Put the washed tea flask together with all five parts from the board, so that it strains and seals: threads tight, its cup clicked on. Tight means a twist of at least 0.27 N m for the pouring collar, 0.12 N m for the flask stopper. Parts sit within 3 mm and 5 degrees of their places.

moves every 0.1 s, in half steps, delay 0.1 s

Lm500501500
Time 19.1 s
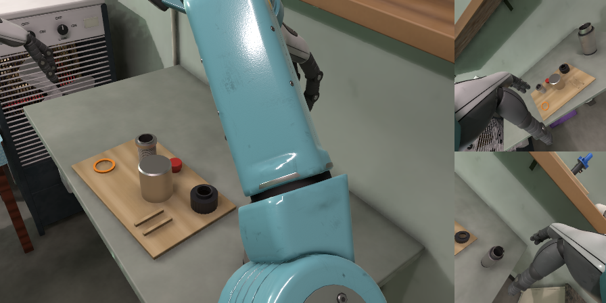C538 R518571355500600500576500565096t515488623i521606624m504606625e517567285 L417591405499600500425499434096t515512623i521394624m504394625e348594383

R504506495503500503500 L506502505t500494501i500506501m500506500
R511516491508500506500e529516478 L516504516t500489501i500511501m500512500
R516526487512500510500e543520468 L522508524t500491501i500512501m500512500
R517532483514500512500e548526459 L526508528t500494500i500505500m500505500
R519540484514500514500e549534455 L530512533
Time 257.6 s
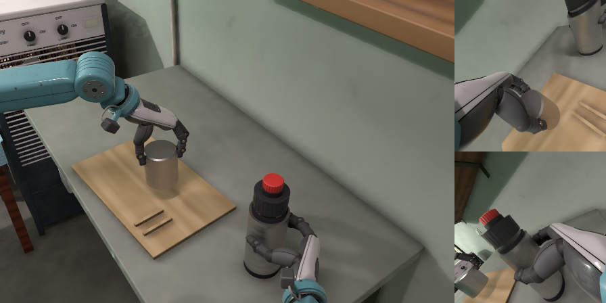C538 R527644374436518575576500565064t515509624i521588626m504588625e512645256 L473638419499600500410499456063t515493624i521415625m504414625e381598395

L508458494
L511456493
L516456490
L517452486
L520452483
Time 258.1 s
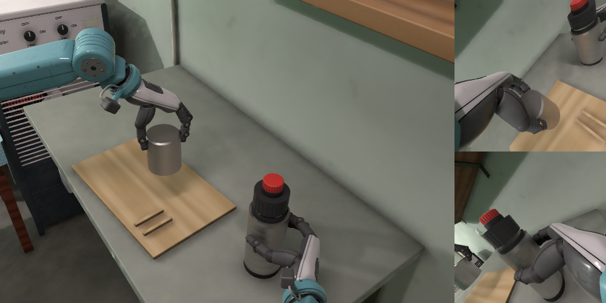C538 R527644374436518575576500565064t515509624i521588626m504588625e512645256 L475627418499600500410500456063t515493624i521415625m503414625e384594395

L526448478
L529448475t501466494m501512498
L532450472
L533452470e540472499
L536452470
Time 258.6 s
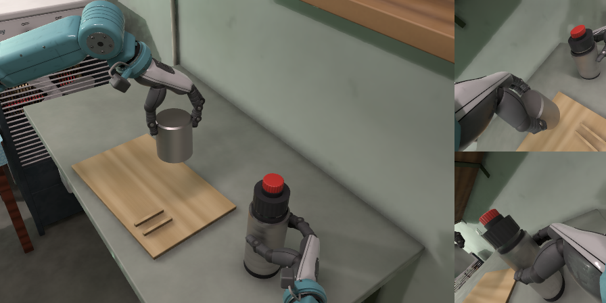C538 R527644374436518575576500565064t515509624i521588626m504588625e512645256 L482614412499600500410500456063t515493624i521415625m504414625e393590396

L539454470
L539460470
L537466468
L538470467
L540470465
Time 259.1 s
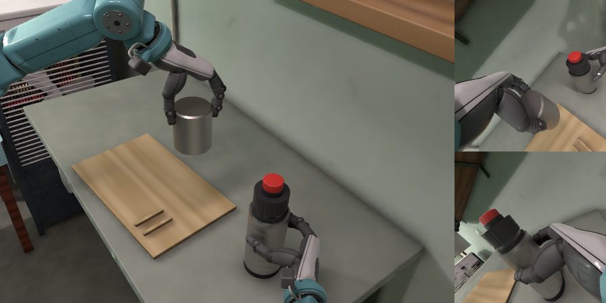C538 R527644374436518575576500565064t515509624i521588626m504588625e512645256 L492602403499600500410499456063t514493624i521415625m504414625e404583395

L540476465
L537480466
L540486465
L544488464
L545490465e545482481
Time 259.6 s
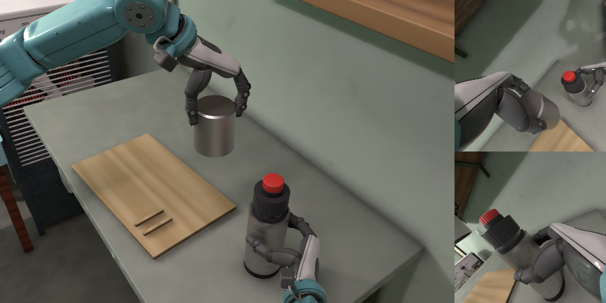C538 R527644374436518575576500565064t515509624i521588626m504588625e512645256 L503595394499600500410499456063t514493624i521415625m504414625e416579391

L545492465t503466494e541482479
L544494464
L544498464
L544500464
L542502465
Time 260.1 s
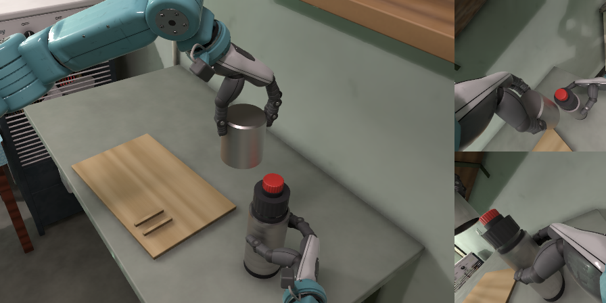C538 R527644374436518575576500565064t515509624i521588626m504588625e512644256 L515594384499600500410499456063t514493624i521415625m504414625e427576385

L538502467
L534502469
L526502475
L518504481
L509512489
